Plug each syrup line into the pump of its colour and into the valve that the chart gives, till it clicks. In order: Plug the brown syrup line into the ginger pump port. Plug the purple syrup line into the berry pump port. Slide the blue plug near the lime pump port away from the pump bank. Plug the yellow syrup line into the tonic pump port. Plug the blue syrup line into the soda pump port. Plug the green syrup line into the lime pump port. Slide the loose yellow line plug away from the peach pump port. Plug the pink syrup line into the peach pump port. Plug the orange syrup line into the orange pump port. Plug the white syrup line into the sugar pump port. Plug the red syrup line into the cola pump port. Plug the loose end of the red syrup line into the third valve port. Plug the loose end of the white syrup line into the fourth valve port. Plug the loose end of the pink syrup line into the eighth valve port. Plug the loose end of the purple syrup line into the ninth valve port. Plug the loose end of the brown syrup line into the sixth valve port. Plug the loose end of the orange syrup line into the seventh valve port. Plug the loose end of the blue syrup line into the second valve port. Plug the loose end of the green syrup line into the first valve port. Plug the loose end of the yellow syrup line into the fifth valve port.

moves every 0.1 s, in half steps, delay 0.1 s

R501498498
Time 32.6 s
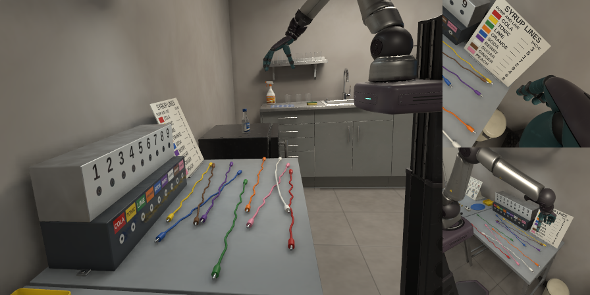C513 R565498625500600500400500506096t515488623i521606624m504606625r487607622l472604602e618414549

Rm500498500
Ri498500500m500481499r500489501l500498501
Ri496500500m500456485r500458494l502476507
Ri495500500m502446462r502437467l506446496
Rm502460457r503451448l507440468
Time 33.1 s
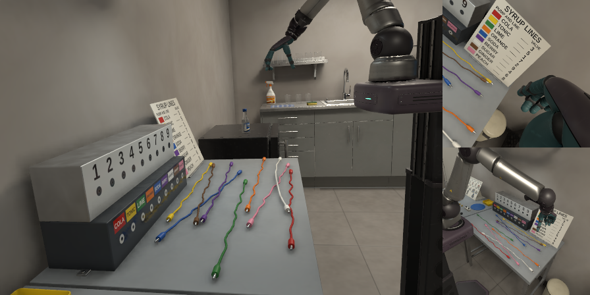C513 R565498625500600500400500506085t515488623i518605624m504571616r487575620l473588608e618414549

Ri498500500m502484470l505463455
Rl501490466
Rm500499494l500500486
Rm500500496r500500498l500502495
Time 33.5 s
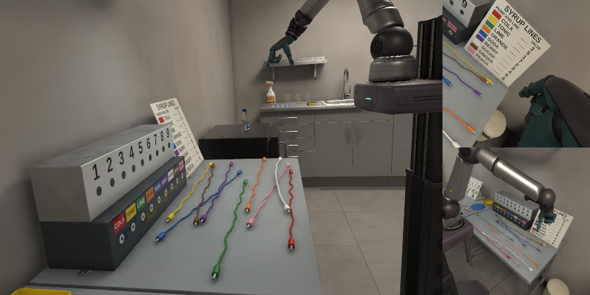C513 R565498625500600500400500506072t515488623i515605624m506544578r490540571l479538564e618414549

R501500496m500500497r500501496l500501497
R495506497
R488516497503500499500r500500498
R477528494503502499500r500500499
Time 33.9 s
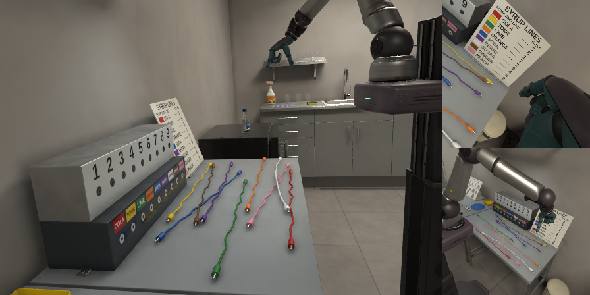C513 R564499625500600500400500506072t515488623i515606624m506544575r490541567l478539560e617414549

R467540492506502499500
R456552490506502499500
R448564484507502497500e486512517
R441576480508504498500e484516520
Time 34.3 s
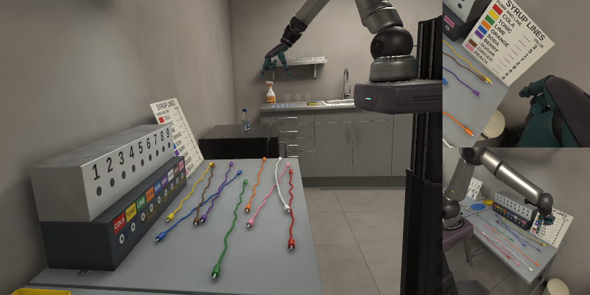C513 R558507624501600503400501507072t515488623i515606624m506544575r490540566l478539560e615415551

R435584471509504497500e481518521
R431592463512504496500e474520521
R427596451515502496500e468522522
R426600441515502496500e464524522
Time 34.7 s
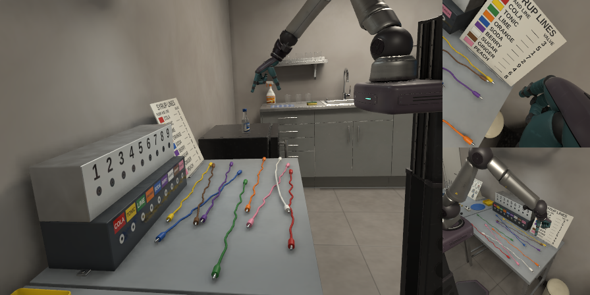C513 R546523619503600508400503510072t515488623i515606624m506544575r490540566l478539560e611419555

R429602430517502497500e461528522
R431602420518502495500e459532521
R434596408519502496500e455534520
R431586398520504499500
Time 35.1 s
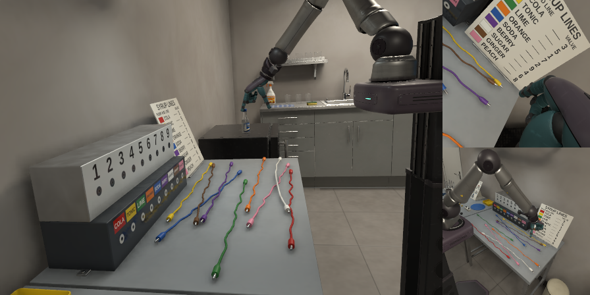C513 R533542607507598518401505511072t515488623i515606624m506544575r490540566l478539560e604424559

R428576392518506502500
R423564386514512507500
R413548379512522515500
R400532373504532522500e425552498
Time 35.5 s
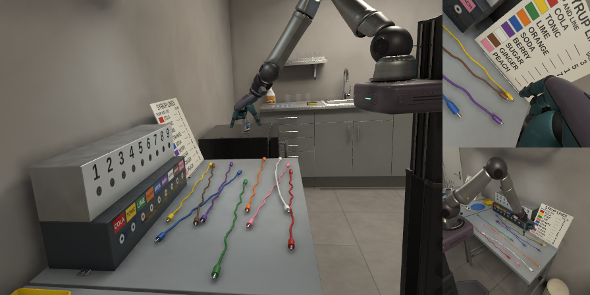C513 R519556588506596528401501517072t515488623i515606624m506544575r490540566l478539560e594431561

R388518365496546531500e416558489
R384508357485558536500e407562474
R387502345476570539500e399564456
R398500336470576538500e398566444
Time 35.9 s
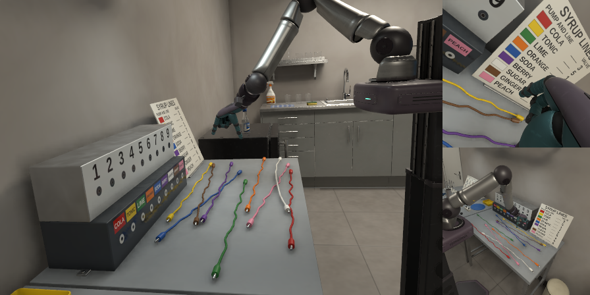C513 R498559563495597523413485546072t515488623i515606624m506544575r490540566l478539560e579441559

R423502331467580535500e401566432
R452506331468580529500e410564425
R479512334470578523500e419564419
R501516344474572517500e430560417
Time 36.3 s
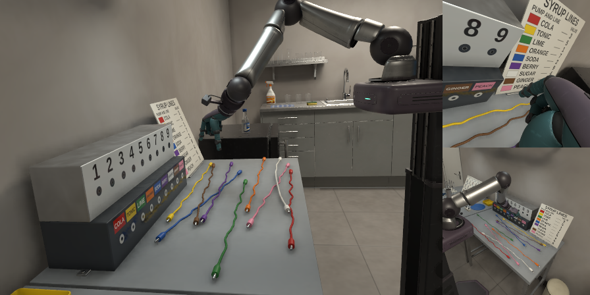C513 R484560531482598508450484585072t515488623i515606624m506544575r490540566l478539560e561452548

R519516356478566512500e442554418
R532516370481560507500e453550423
R539514384484554502500e462546431
R541512400488546499500
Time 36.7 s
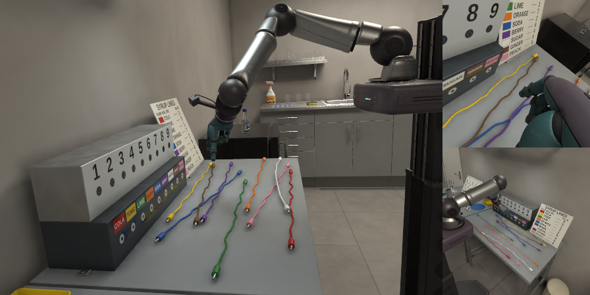C513 R487563505477597503490495599072t515488623i515606624m506544575r490540566l478539560e550462533

R538508417493538500500
R536508435496530499500
R528504454497522498500
R519502472497514498500
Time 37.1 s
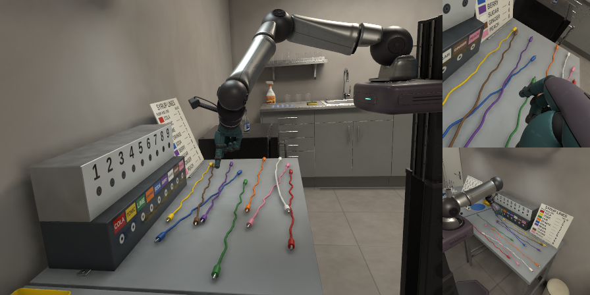C513 R494565490478598504513499599072t515488623i515606624m506544575r490540566l478539560e546468522

R511500488
hold
R503498502500500500500
R502498501
hold
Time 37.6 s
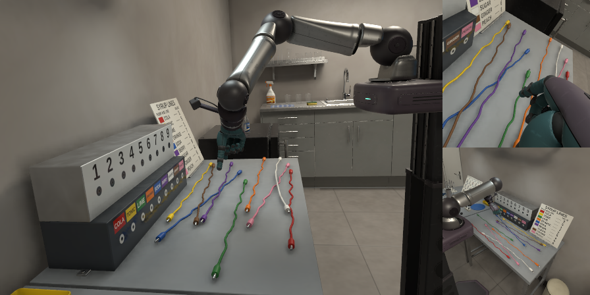C513 R495565487479598504518500598072t515488623i515606624m506544575r490540566l478539560e545469520

Rt500503501i500497501
R495508504t500505501i500496501
R486522507i500496501
R477532509t500506501i500493501
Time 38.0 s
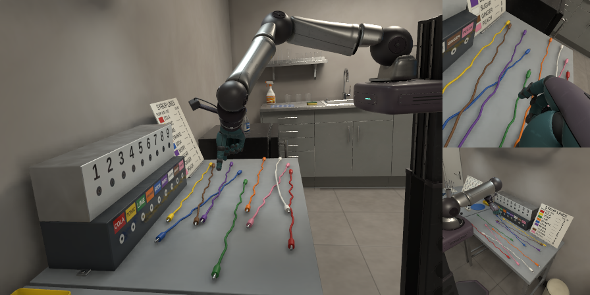C513 R495566487479598504518500598066t515492624i515602625m506544575r490540566l478539560e545470520

R473536511t500506500i500493500
R473536511t500505500i500494500
R474536509t500504500i500495500
R473536508500500500500t500505500i500494497
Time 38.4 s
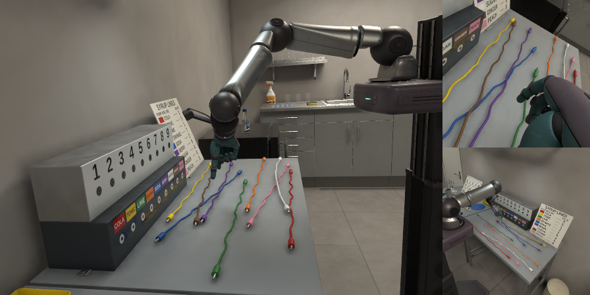C513 R489573489480598504518500598056t515498624i515594625m506544575r490540566l478539560e543475518

R473536508t500505500i500494496
R474536509t500505498i500495492
R476536508t500505494i500496492
R477536506t500505493i500496493
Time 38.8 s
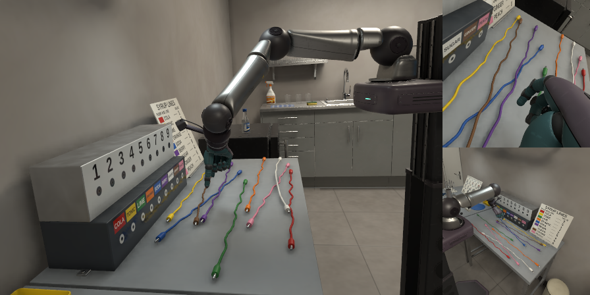C513 R484580490480598504518500598045t515505623i516585619m506544575r490540566l478539560e542482515

R478536507t500503493i500496492
R481536507t499505491i500495493
R484538506t500505492i501496495
R488536504t500505493i500495498
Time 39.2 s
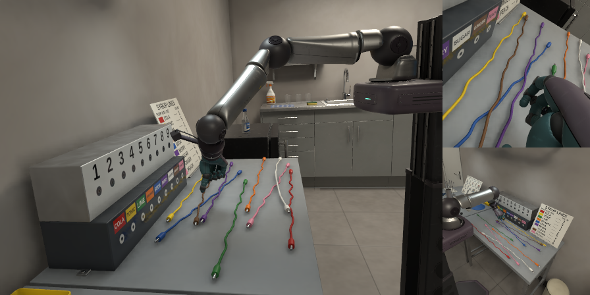C513 R480587491480598504518500598035t515512613i516579609m506544575r490540566l478539560e542488512

R492536504t501504495
R495536504t501504497i501495500
R498536503t501505499i501495500
R501536503t501505500i501495500
